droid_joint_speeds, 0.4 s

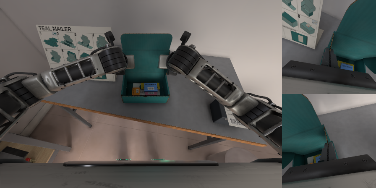R joints 41 29 -51 122 10 -98 61, 495 -130 198, 73 -8 -68, -11 -99 -1, 2. L joints 57 29 -70 117 18 -96 76, 499 84 197, 74 5 -67, 7 -100 1, 2. Torso joints 459. Base. Head 0 56. Camera 111 0 520, 56 0 -83, 0 -100 0

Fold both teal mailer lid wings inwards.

[-0.12, 0.06, -0.08, 0.11, -0.24, 0.11, 0.11, 1.00, -0.08, 0.04, -0.11, 0.11, -0.29, 0.03, 0.11, 1.00, 0.000, 0.000, 0.000, 0.000, 0.00, 0.00]
